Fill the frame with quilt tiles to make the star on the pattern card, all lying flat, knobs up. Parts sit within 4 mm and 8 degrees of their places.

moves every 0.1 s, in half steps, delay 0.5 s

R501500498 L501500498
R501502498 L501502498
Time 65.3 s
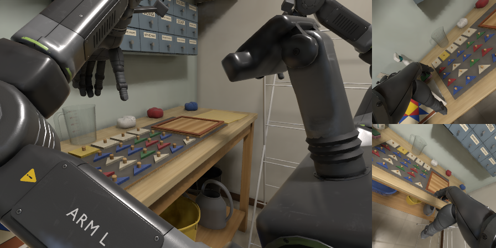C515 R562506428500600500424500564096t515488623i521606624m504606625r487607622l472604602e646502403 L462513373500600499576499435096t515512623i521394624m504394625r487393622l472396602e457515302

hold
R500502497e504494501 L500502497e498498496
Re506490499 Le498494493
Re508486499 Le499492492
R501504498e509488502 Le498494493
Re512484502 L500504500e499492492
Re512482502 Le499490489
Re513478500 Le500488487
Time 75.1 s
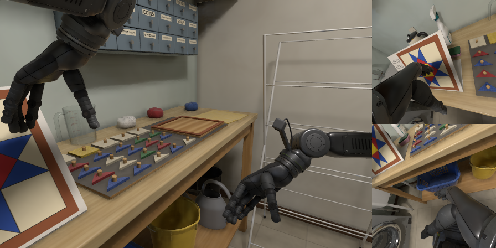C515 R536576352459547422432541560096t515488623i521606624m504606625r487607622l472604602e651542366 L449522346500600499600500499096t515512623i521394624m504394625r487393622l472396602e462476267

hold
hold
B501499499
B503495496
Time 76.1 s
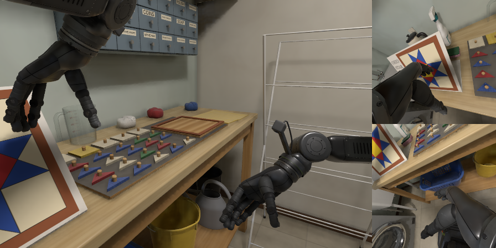C515 R536576352458545421432542560096t515488623i521606624m504606625r487607622l472604602e651543366 L450522349501600500600499498096t515512623i521394624m504394625r487393622l472396602e462476271

B532450465
B534447462
B536444461
B537441460
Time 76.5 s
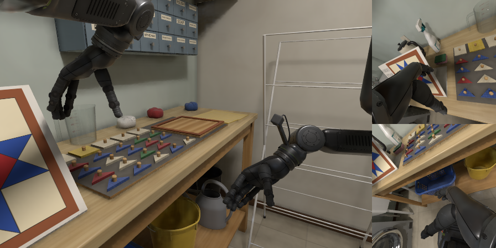C515 R542576373452545424436542565096t515488623i521606624m504606625r487607622l472604602e658543378 L456522377501600500600499491096t515512623i521394624m504394625r487393622l472396602e462476298

B537442460
B536443460
B536445461
B533448464
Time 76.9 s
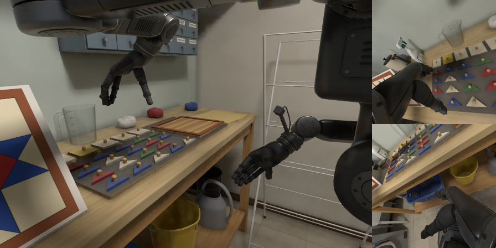C515 R554576404444545430444542572096t515488623i521606624m504606625r487607622l472604602e670543397 L469522418501600499598499479096t515512623i521394624m504394625r487393622l472396602e466476338

B531452467
B528457470
B524463474
B520470479
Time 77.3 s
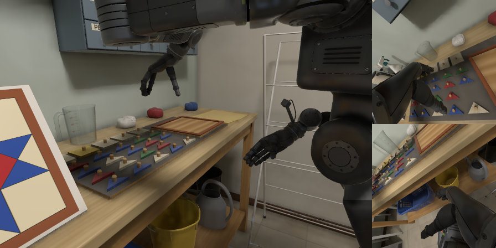C515 R571576436436544437453542578096t515488623i521606624m504606625r487607622l472604602e685543415 L488522460500600499595499468096t515512623i521394624m504394625r487393622l472396602e476476381

B516477484
B511484489
B505492494
hold
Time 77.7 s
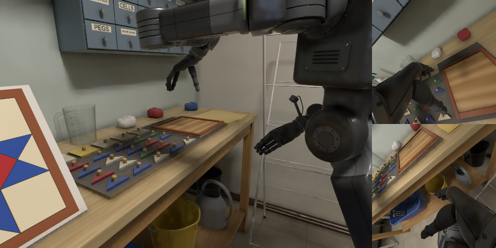C515 R587576460431544443460542582096t515488623i521606624m504606625r487607622l472604602e698543427 L506522491500600499591499459096t515512623i521394624m504394625r487393622l472396602e487476413

hold
hold
hold
hold
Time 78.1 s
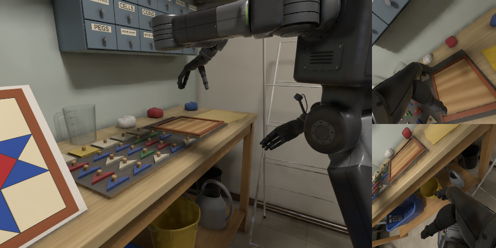C515 R593576468428544446463542583096t515488623i521606624m504606625r487607622l472604602e704543432 L514522503500600499590499456096t515512623i521394624m504394625r487393622l472396602e492476425

hold
hold
E503502
E519512
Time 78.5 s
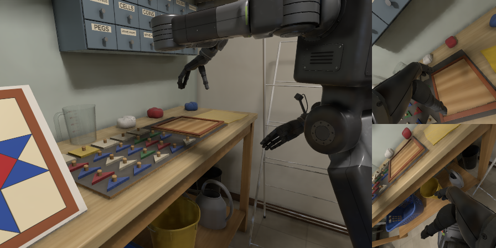C515 R593576467429545446463542583096t515488623i521606624m504606625r487607622l472604602e704543431 L514522502500600499590499456096t515512623i521394624m504394625r487393622l472396602e492476425

E547529
E581550
E612568
E631580
E637584
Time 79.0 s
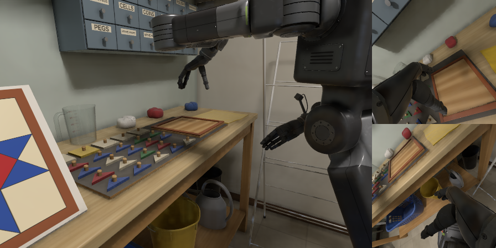C515 R593576468429545446463542583096t515488623i521606624m504606625r487607622l472604602e704543431 L514522502500600499590499456096t515512623i521394624m504394625r487393622l472396602e492476425

E628579
E606566
E573545
hold
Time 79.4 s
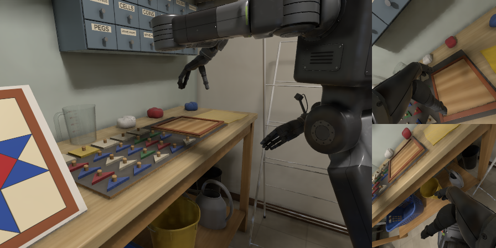C515 R593576468429545446463542583096t515488623i521606624m504606625r487607622l472604602e704543431 L514522502500600499590499456096t515512623i521394624m504394625r487393622l472396602e492476425

hold
hold
hold
hold
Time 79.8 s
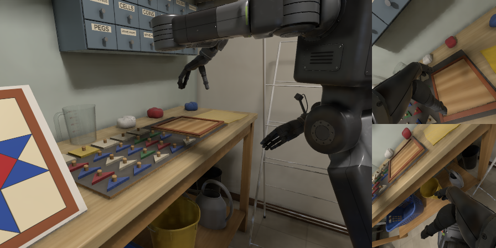C515 R593576468429545446463542583096t515488623i521606624m504606625r487607622l472604602e704543431 L514522502500600499590499456096t515512623i521394624m504394625r487393622l472396602e492476425

hold
hold
Lm500501500
Li498500500m500515500r500508501l500501501
Li496500500m500547485r500538496l502520507
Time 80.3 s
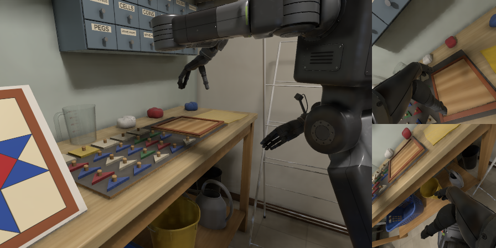C515 R593576468429545446463542583096t515488623i521606624m504606625r487607622l472604602e704543431 L514522502500600499590499456096t515512623i521394624m504394625r487393622l472396602e492476425

Li495500500m501554465r502562471l505552498
Lm502540454r502552451l507562471
Li498500500m502516466r503525452l505539452
Ll502512463
Lm501501494r500500491l500499484
Lr500500498
L497502497t500495501i500505501l500500498
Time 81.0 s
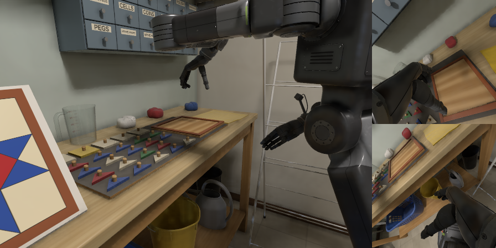C515 R593576468429545446463542583096t515488623i521606624m504606625r487607622l472604602e704543431 L514522502500600499590499456076t515512623i517395624m505447600r488448604l475436606e492476425

L489502493t500489502i500511502r500500499
L468502482500498500500t500488501i500512501
L438502465500496500500t500488500i500513500
L408502447500494500500t500490500i500511500
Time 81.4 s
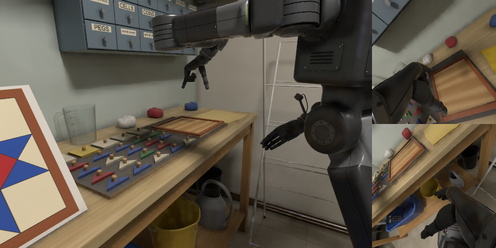C515 R593576468429545446463542583096t515488623i521606624m504606625r487607622l472604602e704543431 L514522502500600499590499456072t515512623i515395624m506456575r490460567l478461562e492476425

L385502431500494500500t500489500i500512500e466490395
L378502423500494500500t500488500i500512500e470484390
L378504423500494500500t500490500i500512500
L379504427500492500500t500491500i500512500
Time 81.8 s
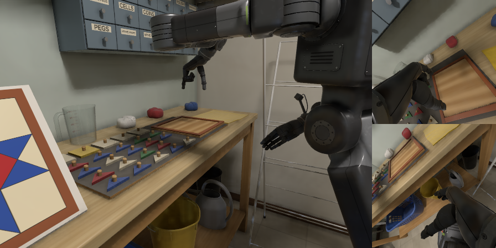C515 R593576468429544446463542583096t515488623i521606624m504606625r487607622l472604602e704543431 L510522499500600499590500457054t515500625i515407626m507456574r490460566l478461560e489476419

L376502429500492500500t500491500i500510500
L374510429500494500500t500491500i500505500
L373526427500494500500t500499499i500504499
L375550427501492502500t501488497i502515496m500500498r500499498l501499498
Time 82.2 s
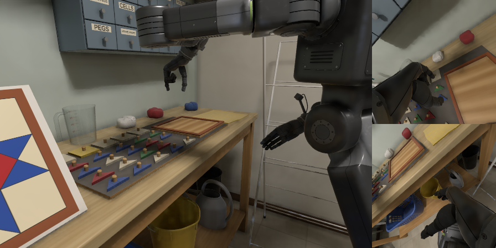C515 R593576468429545446463542583096t515488623i521606624m504606625r487607622l472604602e704543431 L487523485500600499592499461032t515487625i515423625m507456574r490460566l478461560e483474398

L373576427501492502500t500496500i500501500m499500500r500499500l501500500
L381596431501494502500i499497501r500500501e502506478
L394608439501494502500t499499500i499499500m500500501r500500501l500500501
L423606454t499500500i499497500
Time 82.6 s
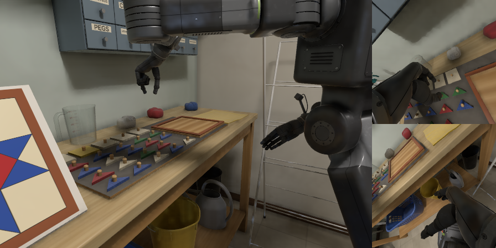C515 R593576468429545446463542583096t515488623i521606624m504606625r487607622l472604602e704543431 L461524470501600499594499465016t515476625i516433626m507456574r490460566l478461560e483474381

L457598471
L483574489501498502500
L497546499i500499501
L503522503
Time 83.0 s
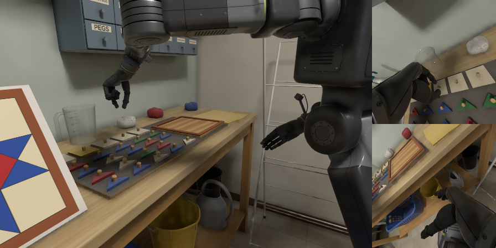C515 R593576467429545446463542583096t515488623i521606624m504606625r487607622l472604602e704542431 L436540456501600499595499469010t516472624i516437625m506456574r490460566l479461560e484475375

L503508501
hold
hold
hold
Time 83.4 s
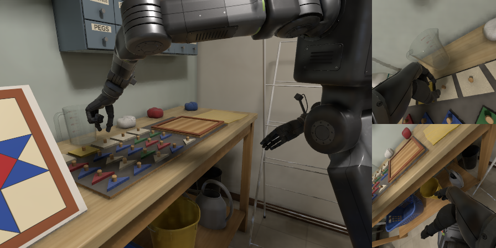C515 R593576467429545446463542583096t515488623i521606624m504606625r487607622l472604602e704542431 L427557450500600499596499471010t515471624i515435625m506456574r490460566l479461560e484480378

hold
hold
L503502503
hold
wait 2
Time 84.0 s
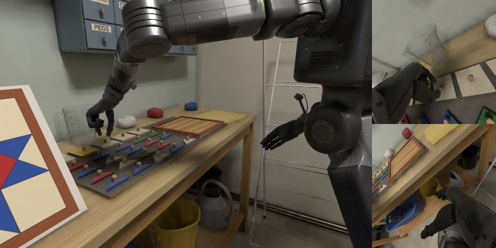C515 R593576467429545446463542583096t515488623i521606624m504606625r487607622l472604602e704542431 L427559450500600499596500471011t515471624i515435626m506456574r490460566l479461560e484480378

hold
L501504504
L500508506
L498510507
L500512504
L501512504
L503512501
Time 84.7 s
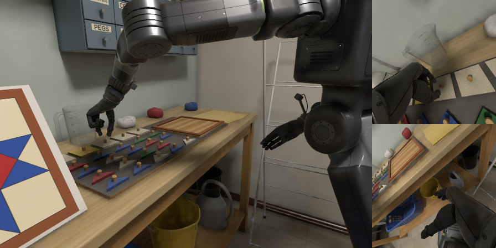C515 R593576467429545446463542583096t515488623i521606624m504606625r487607622l472604602e704542431 L427559450500600499596500471011t515471624i515435626m506456574r490460566l479461560e484480378

L501512502
L500510500
L501510502
L500508500
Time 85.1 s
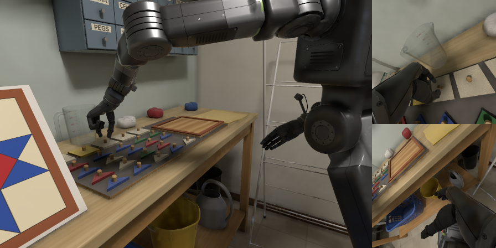C515 R593576467429545446463542583096t515488623i521606624m504606625r487607622l472604602e704542431 L427562451500600499596500471011t515471624i515435626m506456574r490460566l479461560e484481380

L502506499
L503504501
L503506501
L501506502
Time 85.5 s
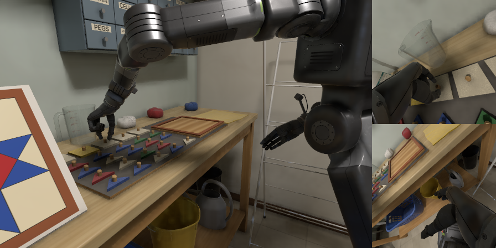C515 R593576467429545446463542583096t515488623i521606624m504606625r487607622l472604602e704542431 L427564451500600499596500471011t515471624i515435626m506456574r490460566l479461560e484482381

L501506502
L501506502
L503508501
L502508499
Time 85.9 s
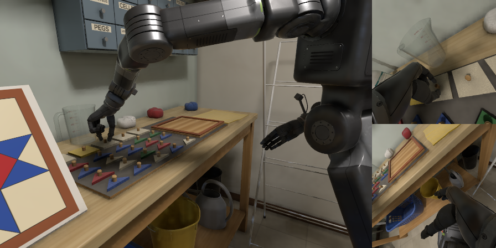C515 R593576467429545446463542583096t515488623i521606624m504606625r487607622l472604602e704542431 L427565451500600499596500471011t515471624i515435626m506456574r490460566l479461560e484483381

L502506499
L502500499
hold
L501500502
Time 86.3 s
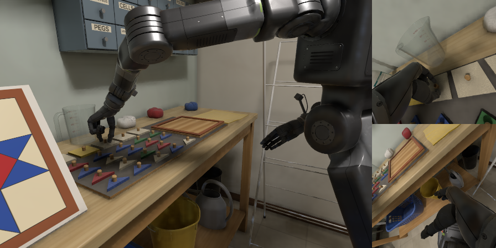C515 R593576467429545446463542583096t515488623i521606624m504606625r487607622l472604602e704542431 L427566451500600499596500471011t515471624i515435626m506456574r490460566l479461560e484483381

hold
hold
hold
L500498500t500499500i500501499
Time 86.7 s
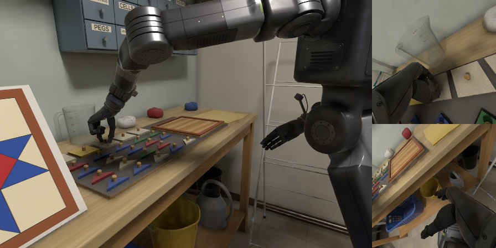C515 R593576467429545446463542583096t515488623i521606624m504606625r487607622l472604602e704542431 L427566451500600499596500471011t515471624i515435626m506456574r490460566l479461560e484483381

L500494500t500496500i500505499m500500499r500500499l500500499
Lt500498500i500502500m500500501r500500501
Lt500496500i500503500r500500501
Lt500496500i500503500
Li500504500
Lt500496500i500504500
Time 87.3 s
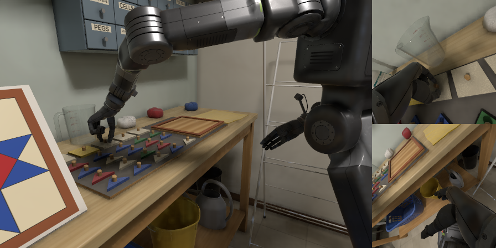C515 R593576467429545446463542583096t515488623i521606624m504606625r487607622l472604602e704542431 L427565451500600499596500471008t515470624i515437625m506456574r490460566l479461560e484483381

Lt500498499i500502499m500500499r500500499
Lt501497499i501503499m500500497r500500497l500500498
Lt501495499i501505499
Lm500500497r500500497l501500497
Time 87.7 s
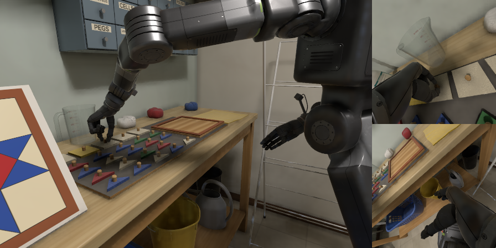C515 R593576467429545446463542583096t515488623i521606624m504606625r487607622l472604602e704542431 L427565451500600499596500471003t515466624i516440625m507456575r490460567l478461559e484483381

Lt500495499m500500497r500500497l501499498
hold
hold
hold
hold
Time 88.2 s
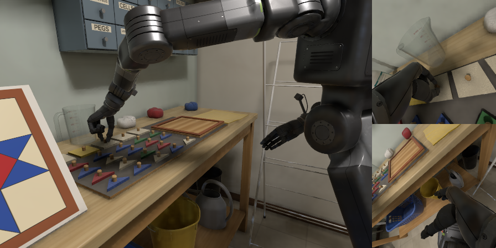C515 R593576467429545446463542583096t515488623i521606624m504606625r487607622l472604602e704542431 L427565451500600499596500471002t515465624i516441626m507456572r490460564l478461557e484483381

L500502500
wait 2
L502490499
L503474501
L507448506
L516436509i500502499m500500499r500499499l500500499
L541452525t500499500
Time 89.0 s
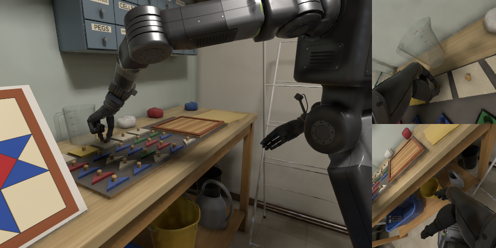C515 R593576467429545446463542583096t515488623i521606624m504606625r487607622l472604602e704542431 L427565451500600499596500471002t515465624i516441626m507456569r490460561l479460556e484483381

L500504500t500499501i500501501m500501505r500500505l500501504
Lt500499501
Lt500498501i500502501
Li500503500
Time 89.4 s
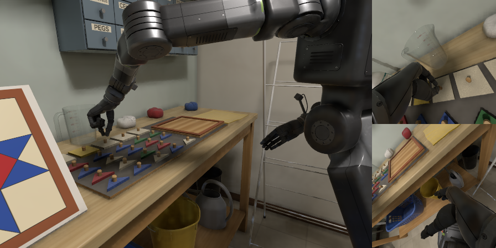C515 R593576467429545446463542583096t515488623i521606624m504606625r487607622l472604602e704542431 L428556452500600500596500471000t515461623i517446624m507456569r490460561l479460555e484480378

Lt500495498i500505498m500499499r500500499l500500499
Lt500494498i501506498m500500497r500500498l500500498
L500500500t500497499i500502499m500500498
L499498498t500505500i499495500m499500500l501500500
